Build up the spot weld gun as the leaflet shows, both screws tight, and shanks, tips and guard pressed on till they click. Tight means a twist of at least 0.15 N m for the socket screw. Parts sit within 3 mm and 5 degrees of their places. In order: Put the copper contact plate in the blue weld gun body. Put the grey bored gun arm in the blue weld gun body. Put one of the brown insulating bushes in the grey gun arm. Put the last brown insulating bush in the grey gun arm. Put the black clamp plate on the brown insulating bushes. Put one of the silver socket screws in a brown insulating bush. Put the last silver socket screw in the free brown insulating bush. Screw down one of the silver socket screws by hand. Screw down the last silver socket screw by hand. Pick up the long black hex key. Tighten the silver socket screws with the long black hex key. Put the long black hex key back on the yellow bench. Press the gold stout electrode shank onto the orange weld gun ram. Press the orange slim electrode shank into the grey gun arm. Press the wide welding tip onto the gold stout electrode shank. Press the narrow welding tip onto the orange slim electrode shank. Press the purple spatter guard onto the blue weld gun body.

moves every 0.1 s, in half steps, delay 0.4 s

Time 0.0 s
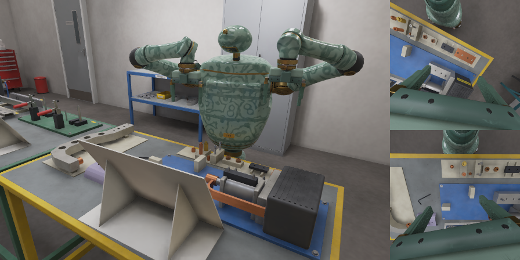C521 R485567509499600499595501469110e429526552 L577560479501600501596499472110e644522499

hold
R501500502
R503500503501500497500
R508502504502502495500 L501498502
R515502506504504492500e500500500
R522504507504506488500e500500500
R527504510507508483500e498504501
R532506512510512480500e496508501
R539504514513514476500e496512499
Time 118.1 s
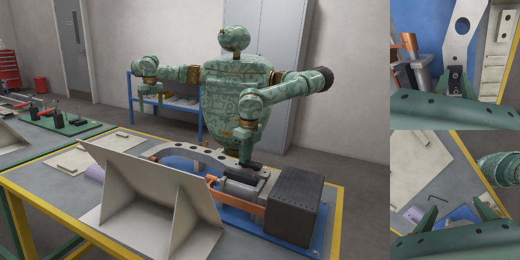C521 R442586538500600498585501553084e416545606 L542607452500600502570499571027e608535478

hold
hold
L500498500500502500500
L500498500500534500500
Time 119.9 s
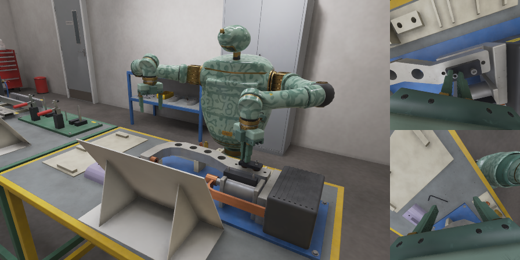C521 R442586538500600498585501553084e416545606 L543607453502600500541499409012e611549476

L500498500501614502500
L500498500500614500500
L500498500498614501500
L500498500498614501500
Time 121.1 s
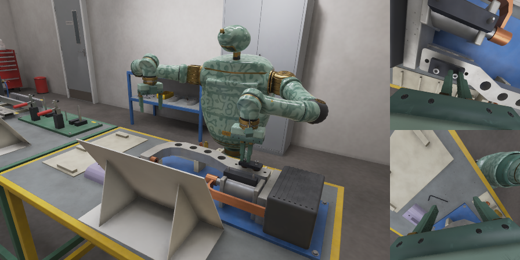C521 R442586538500600498585501553084e416545606 L543607451499600499413499549012e609566477

L500500500498614501500
L500500500499582503500
L500500500500536500500
L500500500500508500500
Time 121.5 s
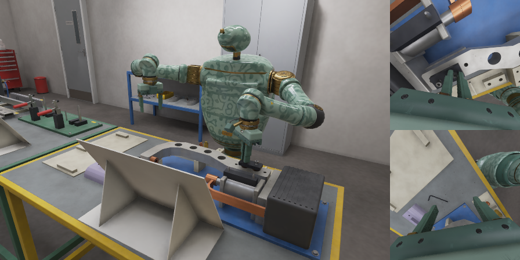C521 R442586538500600498585501553084e416545606 L542607451499600501478499597012e607571478

hold
hold
L500500500500498500515
hold
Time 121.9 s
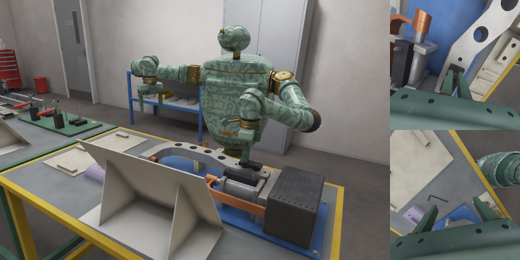C521 R442586539500600498585501553084e416545606 L542607452499600501534499594012e605575479

hold
hold
L501498502
L501498502500468500500
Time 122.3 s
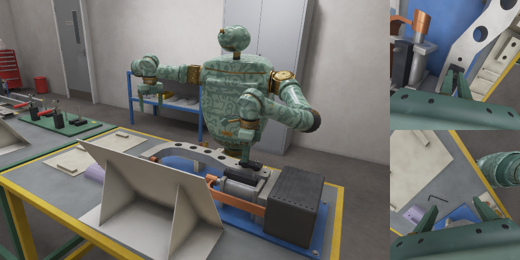C521 R443586539500600498585501553084e416545606 L542607452499600501535499594026e605575479

L502498499500422500500e509484495
L502498499500392500500e511478494
L501498502500386500500
L501498502500386500500
L501498502500386500500
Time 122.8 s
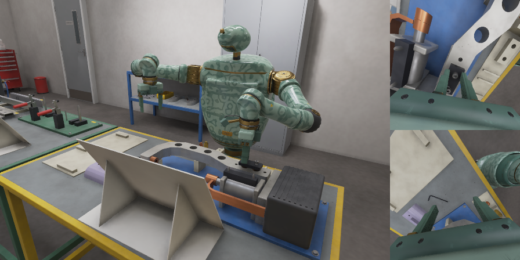C521 R442586538500600498585501553084e416545606 L542607452499600501527499596027e605574478

L502498499500386500500
L500498500500388500500
L500498500500386500500
L500498500500386500500
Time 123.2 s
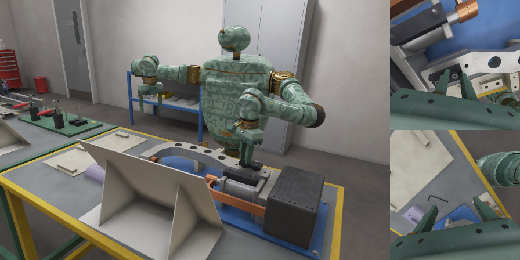C521 R442586538500600498585501553084e416545606 L542607451498600500449499586027e608569477

L501500502500386500500
L501500502500386500500
L501498502500386500500
L500496500500386500500
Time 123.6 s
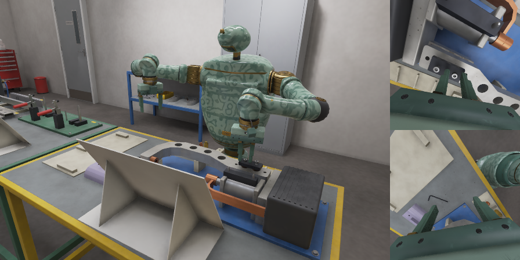C521 R442586538500600498585501553084e416546606 L543607451499600499402499520027e609562476

L500498500500386500500
L500498500500386500500
L503498501500386500500
L501498502500386500500
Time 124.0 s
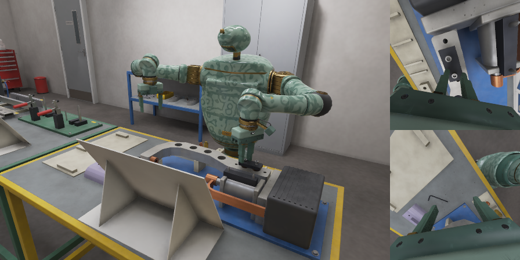C521 R442586538500600498585501553084e416546606 L543607452500600498420499440027e610556476

L501498502500388500500
L500498500500386500500
L500500500500386500500
L501500502500386500500
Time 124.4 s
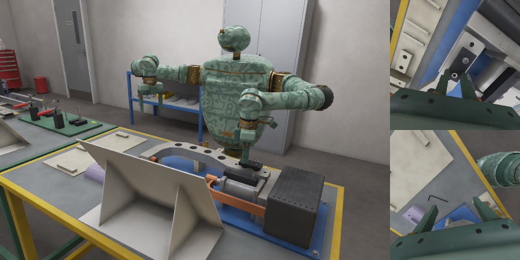C521 R442586538500600498585501553084e416546606 L543607452502600499491499400027e611551476

L501498502500386500500
L501498502498386501500
L501498502498386501500
L501498502501388502500
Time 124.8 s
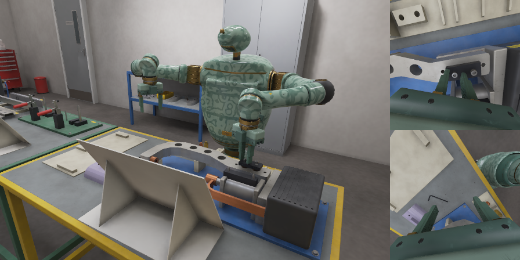C521 R442586538500600498585501553084e416546606 L542607452502600500567499426027e610545476

L500498500501386502500
L502500499500388500500
L501498502500418500500
L501498502500464500500
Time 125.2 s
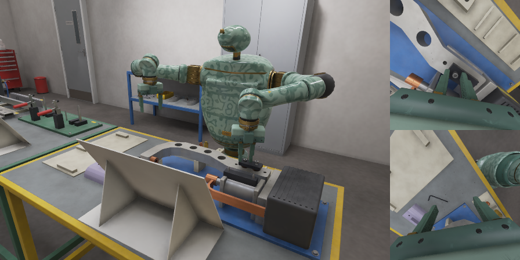C521 R442586538500600498585501553084e416546606 L542607452501600501600499500027e609540477

hold
hold
L500498500500500500474
hold
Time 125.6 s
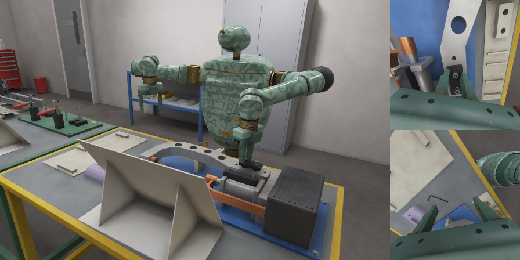C521 R442586538500600498585501553084e416546606 L542607452500600502573499568027e608535478

hold
hold
hold
hold
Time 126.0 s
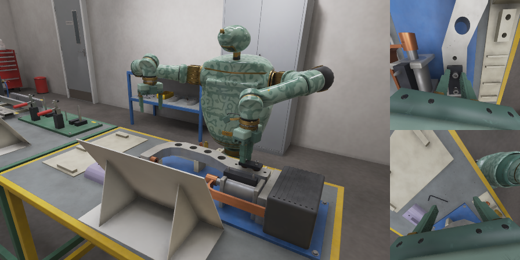C521 R442586538500600498585501553084e416546606 L542607452500600502571499571012e608534478

L500498500500502500500
L500498500500534500500
L498498501500578500500
L500498500500606500500
L500498500501616502500
L500498500501616502500
L500498500500614500500
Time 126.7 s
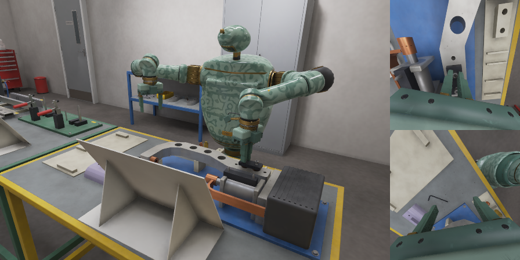C521 R442586538500600498585501553084e416546606 L542607452500600502581499558012e608535478

L500498500500614500500
L500498500500614500500
L500498500500616500500
L500498500500614500500
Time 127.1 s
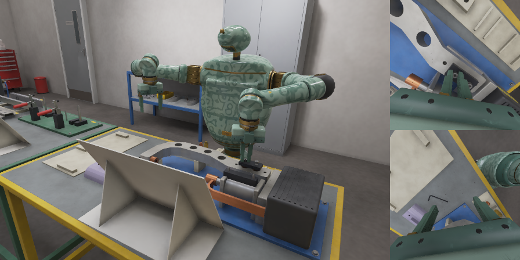C521 R442586538500600498585501553084e416546606 L542607452501600502598499479012e610541477

L500498500501614502500
L500498500501612502500
L500498500498592501500
L501498502500496500500
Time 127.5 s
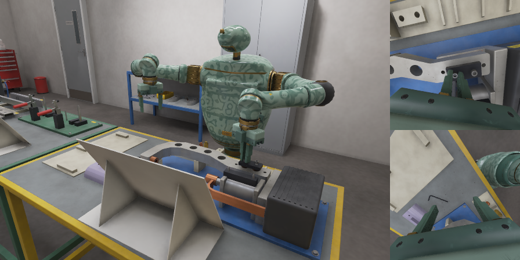C521 R442586538500600498585501553084e416546606 L542607453502600500550499413012e610547476

hold
hold
hold
hold
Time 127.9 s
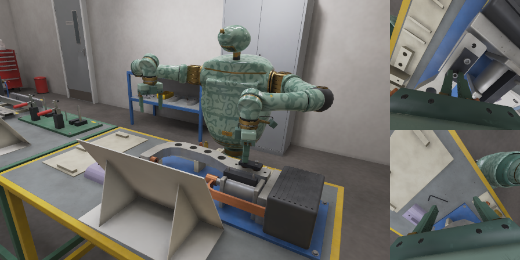C521 R442586539500600498585501553084e416545606 L543607452501600499485499401012e611553476

L501500502500498500515
hold
hold
hold
L500498500
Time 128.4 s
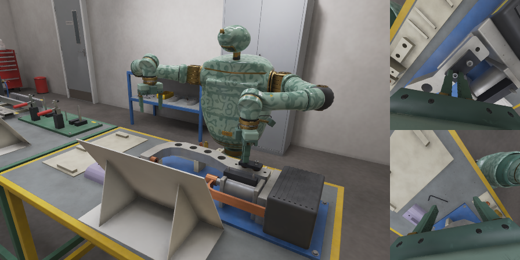C521 R442586538500600498585501553084e416546606 L543607453502600500502499400012e611551476

L500490500
L501478502
L504476501
L509482497
L518490492
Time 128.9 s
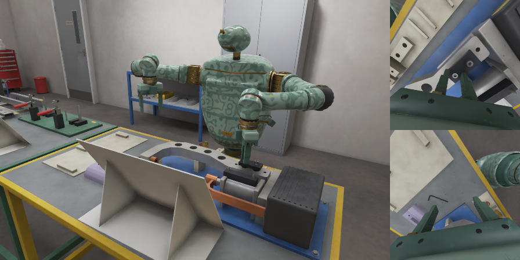C521 R442586538500600498585501553084e416546606 L543607453502600500503500400027e611551476

L525494487
L530494483
L532494483
L527496486
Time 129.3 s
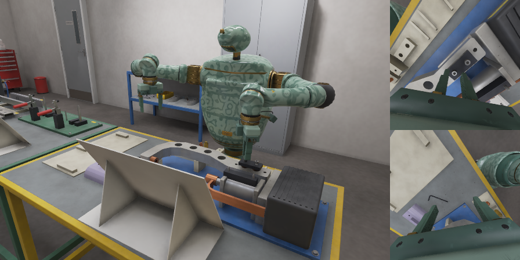C521 R442586539500600498585501553084e416546606 L544603452501600499503499400027e611549476

L518500492
L509510497
L504522499
L502520499
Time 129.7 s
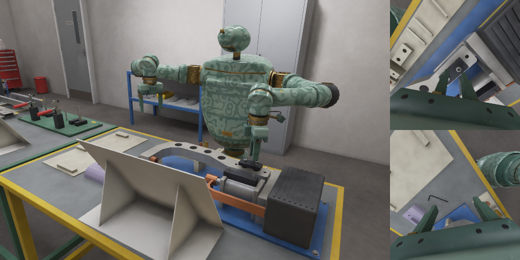C521 R442586538500600498585501553084e416546606 L550602448501600500503499400027e616549477

hold
hold
hold
hold
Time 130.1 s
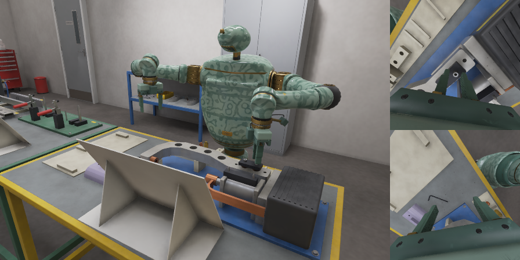C521 R442586538500600498585501553084e416546606 L552605447502600500503500400027e617551477

hold
L500498500500494500500
L500498500500460500500
L501500502500424500500
L503500501500404500500
L502498499500400500500
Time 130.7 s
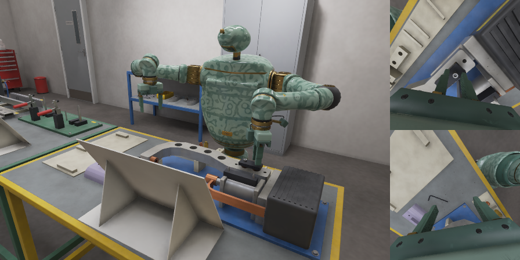C521 R442586538500600498585501553084e416546606 L552606447502600500504500400027e617551477

L500498500500400500500
L500500500500402500500
L500500500500402500500
L500498500500400500500
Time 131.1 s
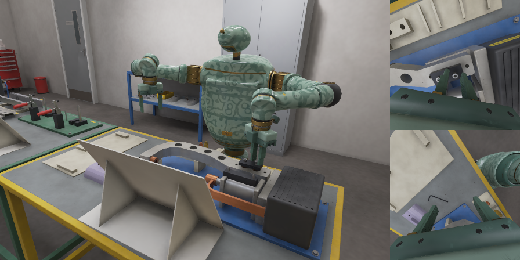C521 R442586538500600498585501553084e416546606 L552606447502600500555499417027e617549477

L501498502500400500500
L501498502500400500500
L501498502500402500500
L500500500500402500500
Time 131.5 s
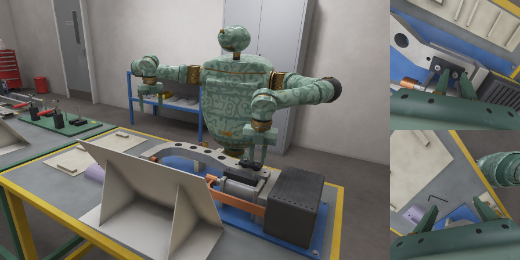C521 R442586538500600498585501553084e416546606 L551606447501600501597499474027e617544477

L500500500500400500500
L501498502500408500500
L501498502500442500500
hold
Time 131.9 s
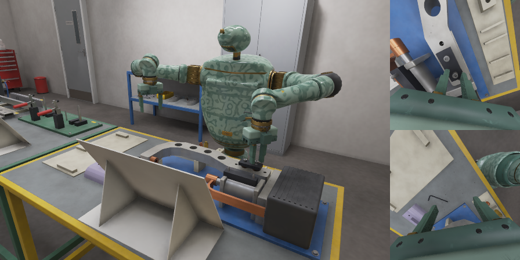C521 R442586538500600498585501553084e416546606 L551606447500600502589499545027e616540478

L502500499500496500500
hold
hold
L501498502500502500473
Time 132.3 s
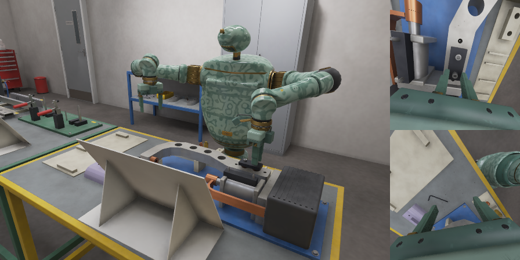C521 R442586539500600498585501553084e416545606 L551606447499600502554499584027e615536478

hold
L500500500
hold
hold
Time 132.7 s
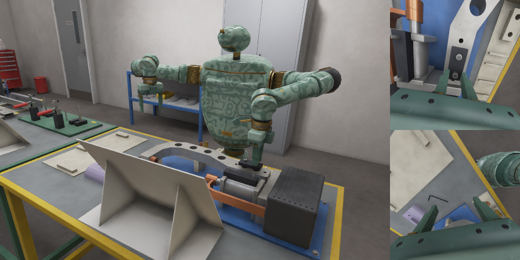C521 R442586538500600498585501553084e416546606 L551606446499600502553499585025e615536478

hold
L500500500500508500500
L500500500500546500500
L500500500500588500500
L500500500500610500500
L500500500501614502500e506520498
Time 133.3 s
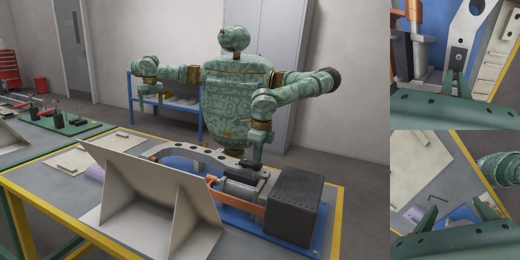C521 R443586539500600498585501553084e416546606 L551606447499600502554499584012e615536478

L500500500501614502500
L500500500500614500500
L500500500498614501500
L500500500498614501500
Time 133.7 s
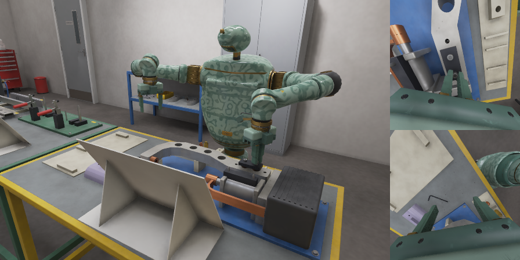C521 R442586539500600498585501553084e416546606 L551606447501600502589499545012e616540478

L500498500500614500500
L500498500500614500500
L500498500500614500500
L500498500500614500500
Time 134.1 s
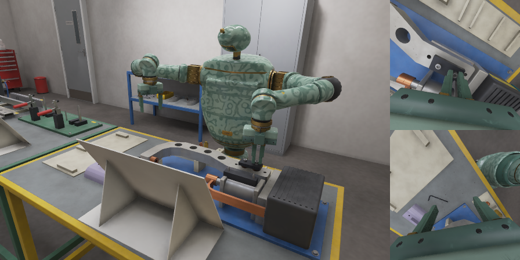C521 R442586539500600498585501553084e416545606 L551606447502600501594499465012e617544477

L500498500500614500500
L500498500500614500500
L500498500501614502500
L500498500501614502500
